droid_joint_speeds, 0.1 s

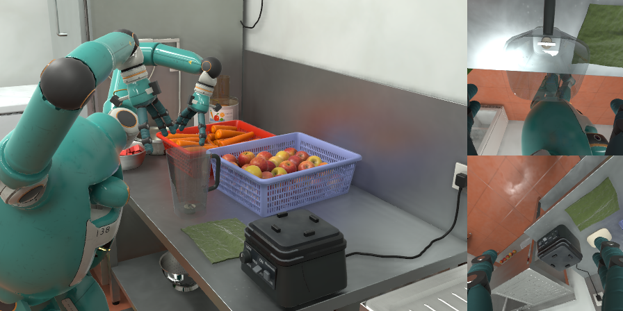R joints 153 53 -71 117 122 -94 5, 305 -16 403, 34 2 -94, -9 100 -1, 126, tips 0 -75 146, 12 74 147, -12 74 147. L joints 71 139 -50 123 -38 94 -35, 221 404 275, -25 -24 -94, 71 -70 -1, 126, tips 0 92 135, 12 -90 135, -12 -90 135. Torso joints 434. Camera 808 -1121 782, -26 91 -33, 96 28 1

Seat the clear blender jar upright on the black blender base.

[0.01, -0.01, 0.00, 0.00, 0.00, 0.00, 0.00, 0.00, 0.000, 0.000, 0.000, 0.000, 0.000, 0.000, 0.000, 0.000, 0.000, -0.03, -0.02, -0.14, 0.05, -0.09, -0.15, -0.06, 0.00, 0.000, 0.000, 0.000, 0.000, 0.000, 0.000, 0.000, 0.000, 0.000, 0.000]
